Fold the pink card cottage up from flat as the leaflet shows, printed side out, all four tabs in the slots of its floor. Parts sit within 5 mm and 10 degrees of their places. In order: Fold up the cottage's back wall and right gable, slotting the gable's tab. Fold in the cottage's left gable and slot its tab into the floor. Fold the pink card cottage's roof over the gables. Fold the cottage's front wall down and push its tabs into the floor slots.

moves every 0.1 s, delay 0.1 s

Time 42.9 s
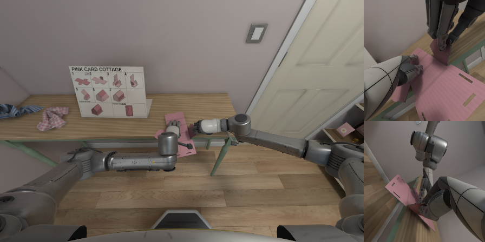C549 R517638354449576540414455476000t517539633i519552633m507549568r489547560e629592290 L492653349501599512496512401046t529401607i529345605m505334610r481344605e404615298 E500549

R493496521501506488500t503533483 L488499502500508500500t501495494
R493496518500507487500t503534483i506471481 L488499502500508500500e480486500
R493497517500507487500t503534483 L488500502500508500500
R493497517500506487500t503534483 L489500502500507499500
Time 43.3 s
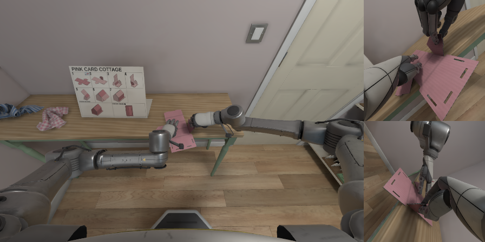C549 R515637364466583544406470483000t517539633i519551633m507549568r489547560e625577305 L487652351502599512484512402040t530396601i529345605m505334610r481344605e396610298 E500549

R492497517500506487500t503534483 L492500501500505499500
R493497519500507487500t503534483 L494500500500504500500
R493498521501506488500t503534483
R495499524501505489500t503534483
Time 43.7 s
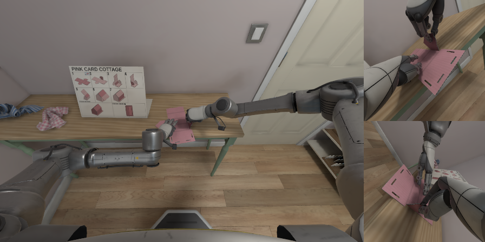C549 R513637372486588546401488493000t517539633i519551633m507549567r489547560e612553320 L484652351503599512476512404040t530396601i529345605m505334610r481344605e390606296 E500549

R497499525500504492500t504534483
R499499524500502496500t504534483
R500500519t504534483
R501500513t504534483
